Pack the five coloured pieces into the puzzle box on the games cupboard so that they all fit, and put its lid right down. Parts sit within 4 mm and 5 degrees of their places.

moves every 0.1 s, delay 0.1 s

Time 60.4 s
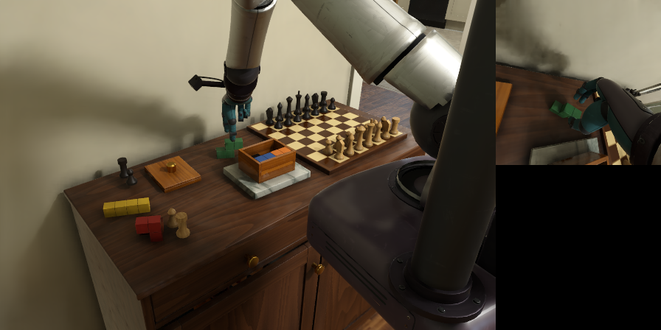C531 R489621489500600500485500599039t515520624i524574625m506574625r490540566l479539559e509504398

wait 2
R501501499i500499500
R501503500
R502506500500501500500t500501500i499500500
R502508500t501505500i499498500m500497500r500500499l500500499
R503509499t501500500i500501500m500499500r500500501l500499500
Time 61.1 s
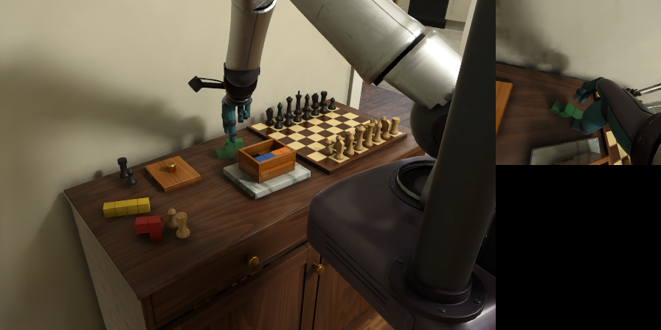C531 R488622489500600500485500599038t515520624i524573625m506574625r490540566l479539559e509505398

R502509499t500504500i500498500m500498500r500500499
R503509499t499500500i501500500r500500501l500500501
R502508500i500499500
R502508500
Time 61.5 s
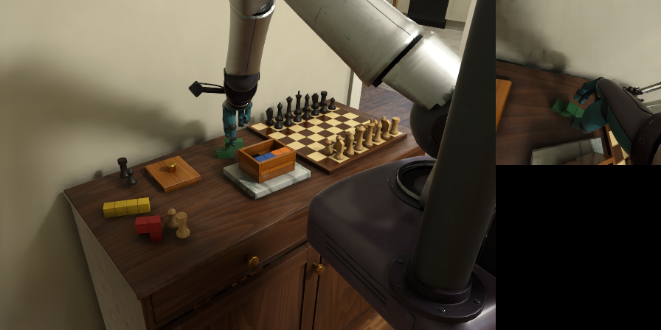C531 R489625489500600500486500599033t515523624i524572625m506572625r490540566l479539559e508507399

R502506500t500499500
hold
R502502499
hold
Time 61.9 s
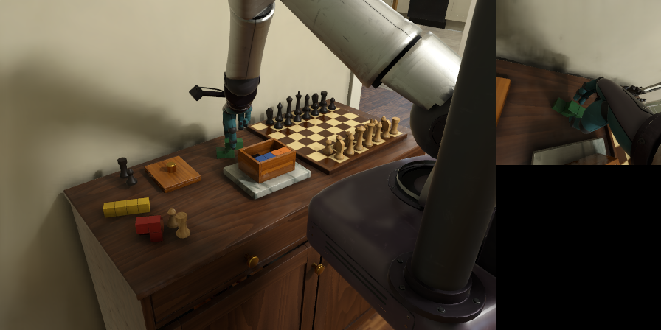C531 R489627489500600500486500599034t515522624i524572625m506571625r490540567l479539560e508508401

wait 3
R502501500t501504500i500498500m500498500r500500499l500500499
Rt500504500i500496500m500495500
Rt500504500i500496500m500495500
R502501499t500504500i500495500m500495500l501500500
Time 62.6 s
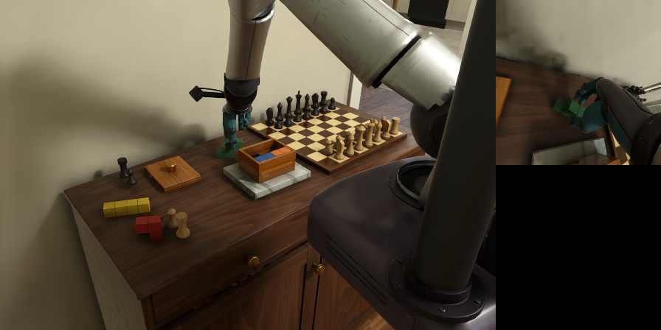C531 R489627489500600500486500599029t515525624i524570625m506569625r490540566l478539559e508508401

Rt500504500i500496500m500495500
Rt500504500i500495500m500495500
Rt500499500i500495500m500499500
Rt500501500i500499500m500499500
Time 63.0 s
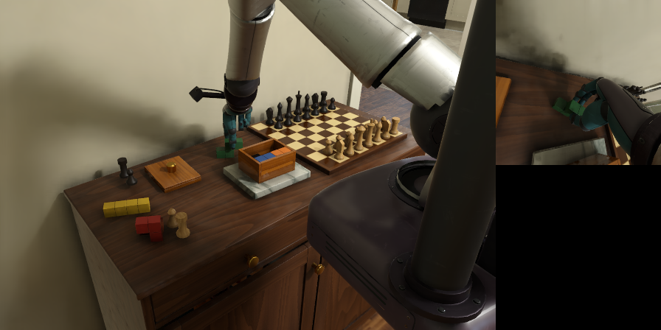C531 R489627489500600500486500599021t515528625i524565625m506564626r490540566l479539559e508508401

Rt500506499m500497499
Rt501511497i500498499m500495498r500500497l500500498
Rt501512497i499496499
Ri499495498m500494497r500500497l501500497
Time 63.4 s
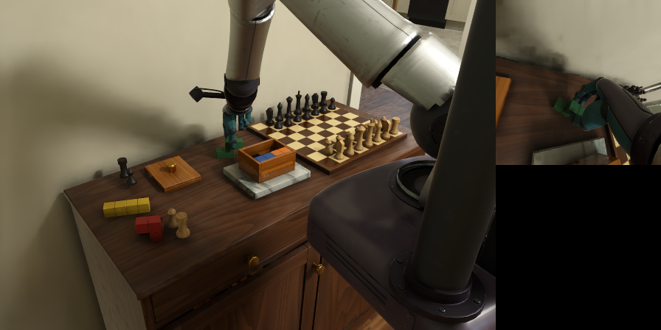C531 R489627489500600500486500599020t515529624i524564625m506563626r490540565l479539559e508508401

Rr500500497
Rm499494498r500500497l501501498
Rr500500497l500500498
hold
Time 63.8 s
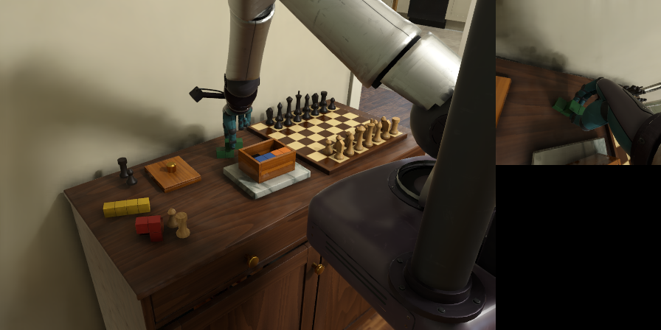C531 R489628489500600500486500599019t515529624i523564625m507563625r490540561l479540555e508508401

Ri500495499r500501497l500500498
hold
Rt501512497i499494499m500493498l500501498
R502499499t501514496m500492497r499501498
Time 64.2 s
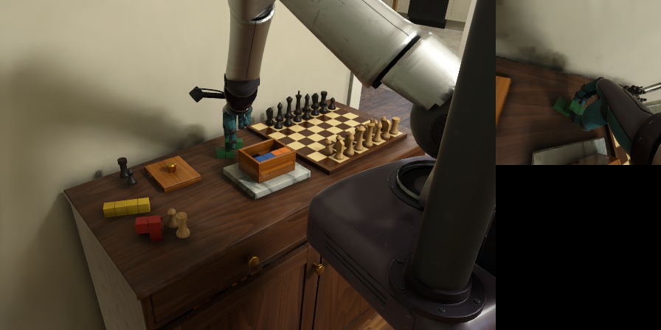C531 R489628489500600500486500599019t515529624i524564625m506563625r490541558l479540553e508508401

R502497499t501515496i499493498l500501499
R502495499r500501499l500501499
R502493500r500502499
R502491500
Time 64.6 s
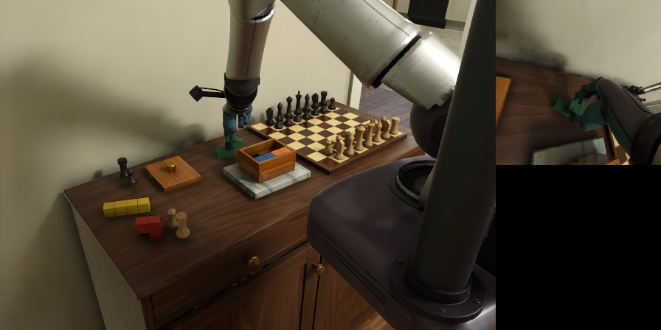C531 R489627489500600500486500599019t515529624i524563625m506563626r490542556l478541551e508508400

R502488500500501500500
R502486499500505500500
R502485499500510500500
R501486499500516500500
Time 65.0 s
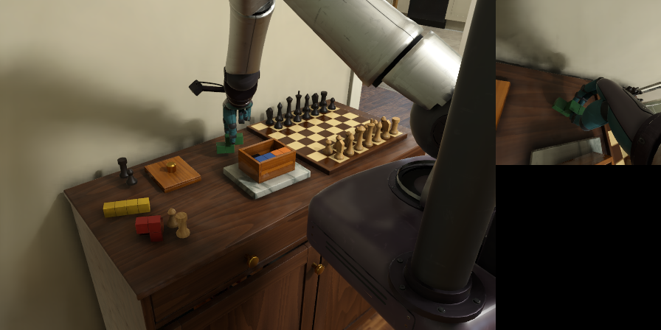C531 R489623489500600499487501599019t515529624i524563625m506563626r490543556l478541551e507507398

R501485500500520500500
R501485500500522500500
R501484500501523500500
R501485499501523500500
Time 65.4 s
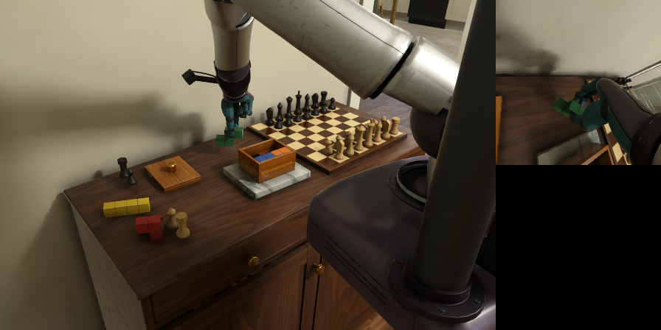C531 R489618489500600499508501600019t515529624i524563625m506563626r490543556l478541551e496514386

R501485499501523500500
R501485498500523499500
R501485498500524499500
R501485498500524500500
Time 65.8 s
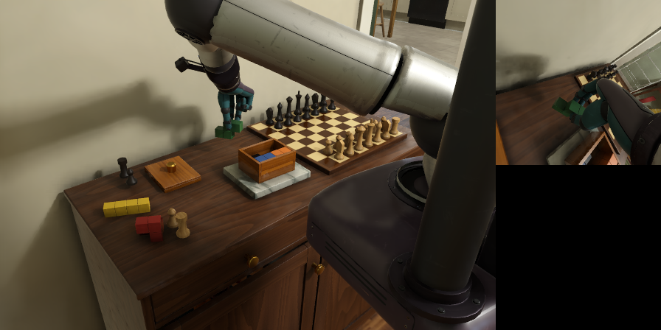C531 R489613489499600500535500594019t515529624i524563625m506563626r490543556l478541551e489525377

R503485497500523500500e492532510
R504486496500523500500e495527513
R506488493500523500500e496524515
R507490491500523500500
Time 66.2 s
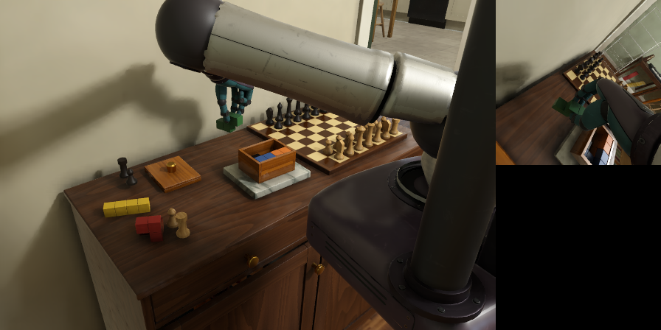C531 R489608488500600500560500580019t515529624i524563625m506563626r490543556l478541551e486532375

R508491490500523500500
R509494489500523500500
R509496488500523500500
R510499487500523500500
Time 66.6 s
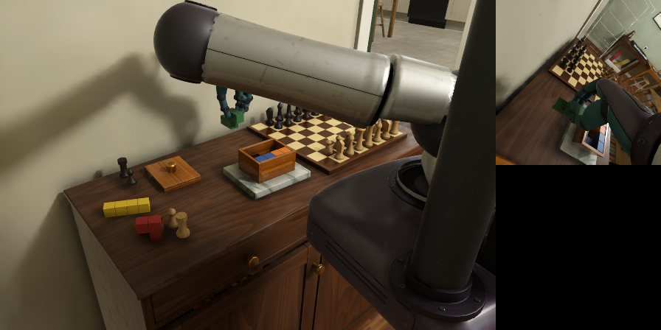C531 R491605485500600500579500561019t515529624i524563625m506563626r490543556l478541551e485535376

R510500486500523500500
R510501486500523501500
R510501486499523501500
R510501487499523500500e504514525
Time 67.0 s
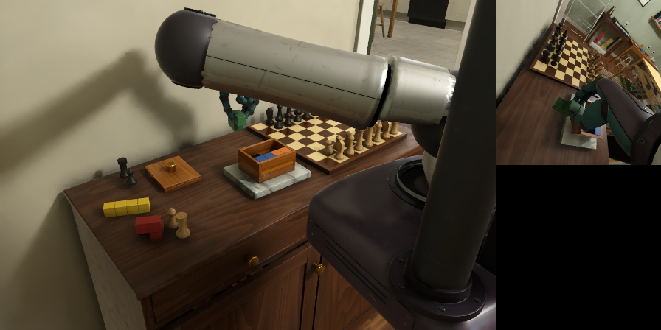C531 R494604481500600501593500537019t515529624i524563625m506563626r490543556l478541551e485538377

R510501487499523500500e504515525
R509501487500523500500e504515525
R510501487500523500500
R510501487500523500500
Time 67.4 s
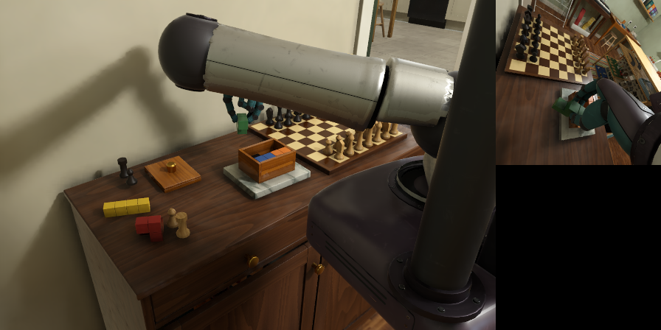C531 R496605477499600500599500511019t515529624i524563625m506563626r490543556l478541551e485540380

R509502487500523500500
R509502487500523501500
R510502487500523501500
R510501487500523501500
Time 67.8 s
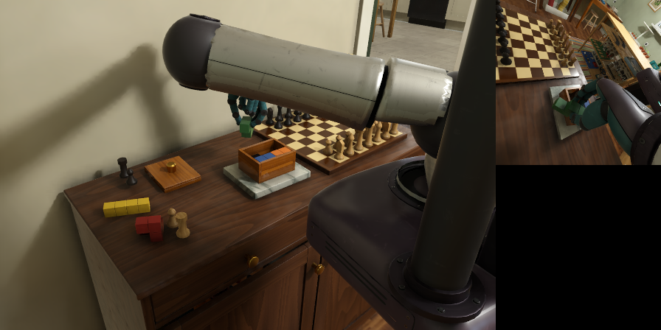C531 R499605473500600501599500483019t515529624i524563625m506563626r490543556l478541551e486540384

R509501487499523500500
R509501487499523500500e507510525
R510501487499523500500e508507524
R510501487500523500500e509501524
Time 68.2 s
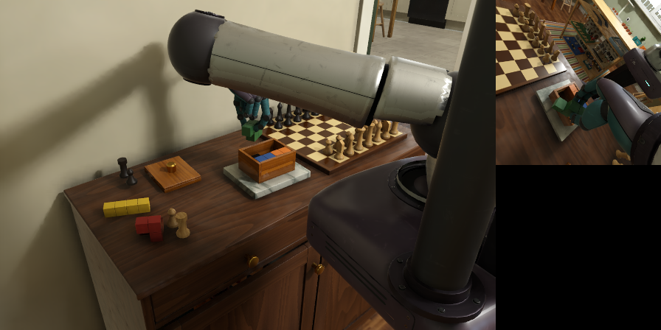C531 R502606469499600501590501457019t515529624i524563625m506563626r490543556l478541551e487540387

R510501487500523500500e511494525
R510501487500523501500e512489525
R510501487500523501500e513488524
R509501488500520501500e511493522
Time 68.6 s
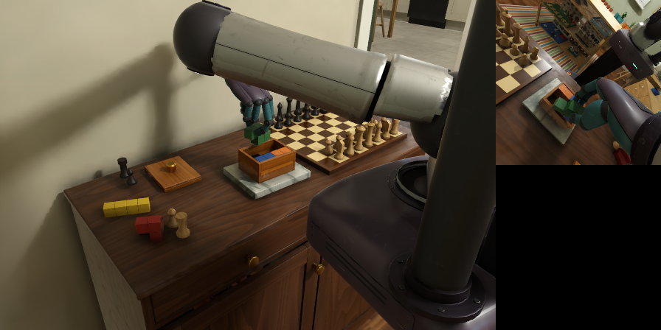C531 R505606465500600501575501434019t515529624i524563625m506563626r490543556l478541551e489536390

R508500490500517500500
R506500492500512500500
R504500495500508500500
hold
